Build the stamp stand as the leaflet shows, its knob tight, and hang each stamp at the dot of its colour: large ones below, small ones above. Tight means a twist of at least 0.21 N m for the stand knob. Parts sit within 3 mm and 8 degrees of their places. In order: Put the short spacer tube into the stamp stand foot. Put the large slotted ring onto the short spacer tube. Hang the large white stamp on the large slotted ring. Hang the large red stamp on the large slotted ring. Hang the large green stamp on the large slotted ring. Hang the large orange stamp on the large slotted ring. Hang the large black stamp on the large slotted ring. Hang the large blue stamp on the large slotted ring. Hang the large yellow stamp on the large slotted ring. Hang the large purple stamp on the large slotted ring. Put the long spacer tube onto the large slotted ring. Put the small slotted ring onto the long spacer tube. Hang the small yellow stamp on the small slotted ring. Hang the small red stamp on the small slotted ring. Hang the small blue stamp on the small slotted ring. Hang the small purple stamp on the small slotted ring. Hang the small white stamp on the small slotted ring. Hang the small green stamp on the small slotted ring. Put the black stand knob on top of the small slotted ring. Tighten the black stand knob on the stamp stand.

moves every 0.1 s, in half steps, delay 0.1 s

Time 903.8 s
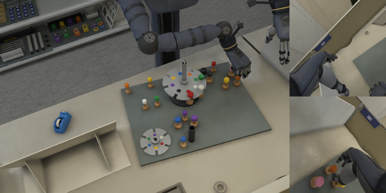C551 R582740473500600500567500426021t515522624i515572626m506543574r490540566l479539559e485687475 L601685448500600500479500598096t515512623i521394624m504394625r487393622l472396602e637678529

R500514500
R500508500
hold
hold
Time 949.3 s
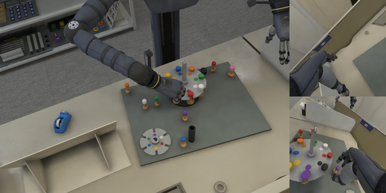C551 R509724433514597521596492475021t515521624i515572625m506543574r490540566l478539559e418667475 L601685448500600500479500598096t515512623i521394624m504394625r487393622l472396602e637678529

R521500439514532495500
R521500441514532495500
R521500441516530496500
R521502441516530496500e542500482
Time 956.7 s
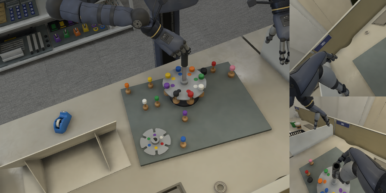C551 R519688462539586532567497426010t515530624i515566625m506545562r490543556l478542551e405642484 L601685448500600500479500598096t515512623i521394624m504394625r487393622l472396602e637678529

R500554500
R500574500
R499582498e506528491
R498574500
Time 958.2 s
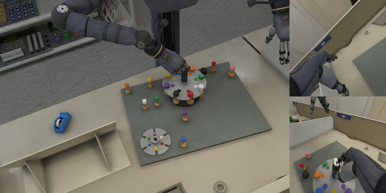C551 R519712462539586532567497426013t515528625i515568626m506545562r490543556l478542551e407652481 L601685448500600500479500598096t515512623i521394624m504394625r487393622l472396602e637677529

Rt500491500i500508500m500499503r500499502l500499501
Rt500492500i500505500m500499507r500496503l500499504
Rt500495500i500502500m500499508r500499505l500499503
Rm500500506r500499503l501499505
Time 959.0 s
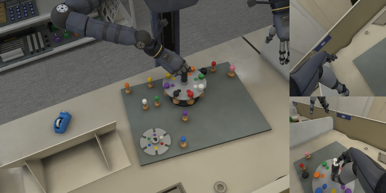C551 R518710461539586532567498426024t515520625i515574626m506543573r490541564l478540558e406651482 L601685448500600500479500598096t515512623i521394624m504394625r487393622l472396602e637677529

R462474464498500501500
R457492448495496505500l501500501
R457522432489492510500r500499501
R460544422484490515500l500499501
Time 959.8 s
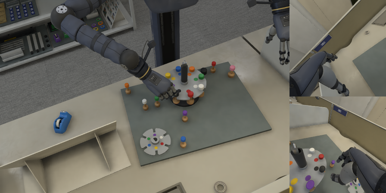C551 R500719434523595522574497433024t515520625i515574626m506543574r490540566l478539560e406653482 L601685448500600500479500598096t515512623i521394624m504394625r487393622l472396602e637677529

R462550420482490516500
R462552420481490518500
R462552420479488517500
R465552425482490516500
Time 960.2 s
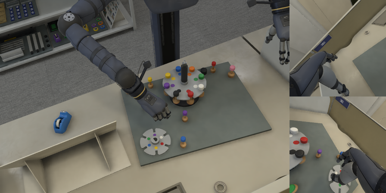C551 R490732414508599508581499441024t515520625i515574626m506543574r490540566l478539560e414660477 L601685448500600500479500598096t515512623i521394624m504394625r487393622l472396602e637678529

R467552434484492513500
R477548453487494509500
R487538476492496506500
R496526491
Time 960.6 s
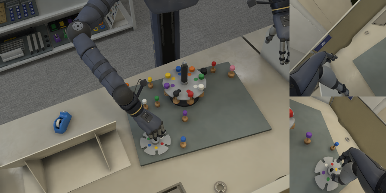C551 R485743403500600501584500446024t515520625i515574626m506543574r490540566l478539560e420667474 L601685448500600500479500598096t515512623i521394624m504394625r487393622l472396602e637678529

R499514498e507502496
R500508500
hold
hold
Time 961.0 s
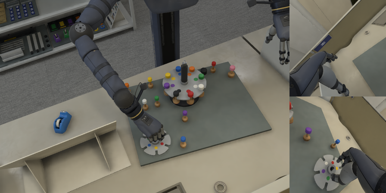C551 R484745402500600500584500446024t515520625i515574626m506543574r490540566l478539560e421668474 L601685448500600500479500598096t515512623i521394624m504394625r487393622l472396602e637678529

hold
R500516502t500497500i500503500
R500530502
R500530500
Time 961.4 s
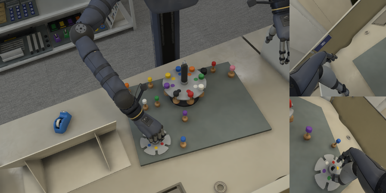C551 R484748403500600500584500446027t515518625i515576626m506543574r490540566l478539560e422670474 L601685448500600500479500598096t515512623i521394624m504394625r487393622l472396602e637678529

R500522498
R501514502
R500506502
R500502500
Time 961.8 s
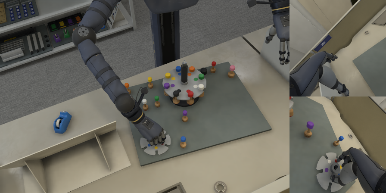C551 R484752403500600500584500446028t515517625i515577626m506543574r490540566l478539560e423672474 L601685448500600500479500598096t515512623i521394624m504394625r487393622l472396602e637678529

hold
hold
hold
R500500502t500507500i500494500
hold
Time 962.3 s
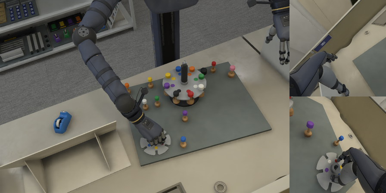C551 R484752403500600500584500446026t515518625i515576626m506543574r490540566l478539560e423672474 L601685448500600500479500598096t515512623i521394624m504394625r487393622l472396602e637678529

Rt500506500i500494500
Rt500505500i500494500
Rt500505500i500494500
Rt500501500i500498500
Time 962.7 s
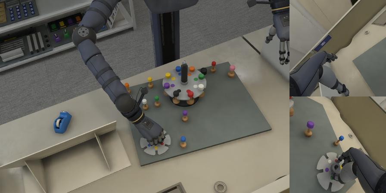C551 R484752403500600500584500446017t515524625i515570626m506543574r490540566l478539560e423672474 L601685448500600500479500598096t515512623i521394624m504394625r487393622l472396602e637678529

Rt500508498i501491498r500500499l501501499
Rt501516495i502484495m500500497r500500497l501500497
Rt502521493i503479493l501500497
Rt502520494m500500497r500500497l501500497
Rt502521494i503480494m500500497r500500497l501501497
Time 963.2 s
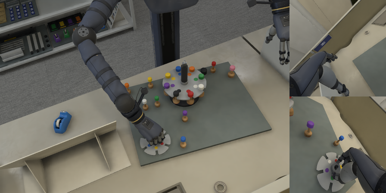C551 R484752403500600500584500446015t515525624i515568625m506543571r490540563l479539557e423672474 L601685448500600500479500598096t515512623i521394624m504394625r487393622l472396602e637678529

Rm500500497
Rm500500497r500500497l500500498
Rm500500497l500500498
Rm500500497r500501497l500500498
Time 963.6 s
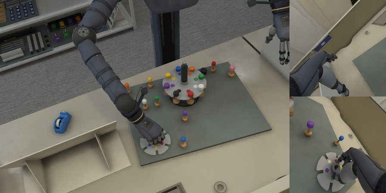C551 R484752403500600500584500446015t515525624i515568625m506543567r490540560l479540554e423672474 L601685448500600500479500598096t515512623i521394624m504394625r487393622l472396602e637678529

R501488502
R504466507500496500500m500501498l500501498
R510444517500486500500
R519426532500476500500m500501498r499501499e478464505
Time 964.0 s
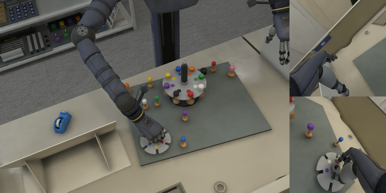C551 R485749403500600500585500447015t515525624i515568625m506544565r490541558l479540552e421670474 L601685448500600500479500598096t515512623i521394624m504394625r487393622l472396602e637678529

R522418543500468500500e478460505
R526414546500464500500e483462504
R528414546500464500500r500501499l500501500e489466501
R526414546502466499500e491468502
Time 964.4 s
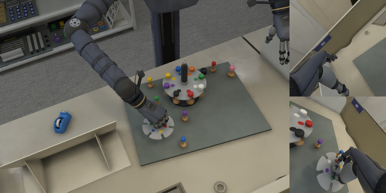C551 R490732411500600499594500467016t515526624i515568625m506545563r490542557l479541551e417662475 L601685448500600500479500598096t515512623i521394624m504394625r487393622l472396602e637678529

R526414546502464499500
R528414546502464500500
R528414546502464500500
R529418548500464500500
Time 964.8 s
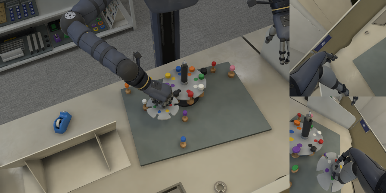C551 R495713421500600500600500493015t515526624i515568625m506545563r490542556l478542551e416656475 L601685448500600500479500598096t515512623i521394624m504394625r487393622l472396602e637678529

R532428553500464500500e512470493 Le500502500
R535440558502466500500e514470493
R537454565502466500500
R542466572502464500500
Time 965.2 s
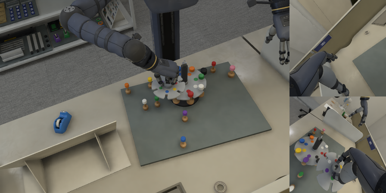C551 R502697433500600499598500519015t515526624i515568625m506545563r490542556l478542551e418649474 L601685448500600500479500598096t515512623i521394624m504394625r487393622l472396602e637678529

R545480577502464500500
R548490582500466500500
R546498580500468500500e526494488
R542500572502470500500e530492487
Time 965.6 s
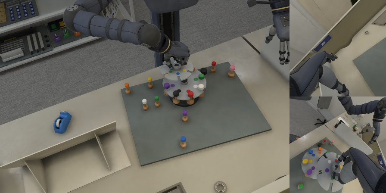C551 R514692452500600499588501548015t515526624i515568625m506545563r490542556l478542551e424648471 L601685448500600500479500598096t515512623i521394624m504394625r487393622l472396602e637678529

R532504555502478500500
R518512533500488498500
R509514515500494498500
R503512505
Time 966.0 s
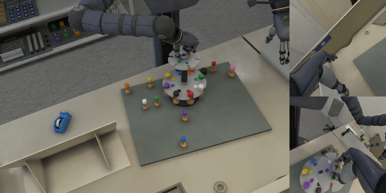C551 R519693462500600500581500559015t515526624i515568625m506545563r490542556l478542551e427648470 L601685448500600500479500598096t515512623i521394624m504394625r487393622l472396602e637678529

hold
R500504500
hold
hold
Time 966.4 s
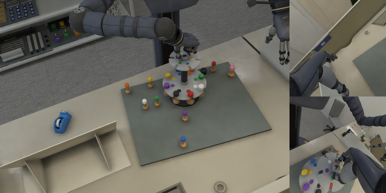C551 R520695462500600500580500560015t515526624i515568625m506545563r490542556l478542551e428649469 L601685448500600500479500598096t515512623i521394624m504394625r487393622l472396602e637678529

hold
R500500502500502500500
R499502504500504500500
R497506503499506498500
R498508501499506498500
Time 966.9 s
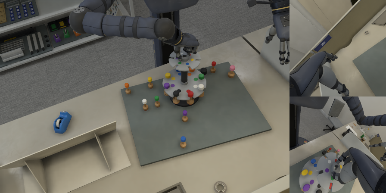C551 R520696463500600500581500559015t515526624i515568625m506545563r490542556l478542551e427649470 L601685448500600500479500598096t515512623i521394624m504394625r487393622l472396602e637678529

R500516502
R500522500
R500522500
R500518500
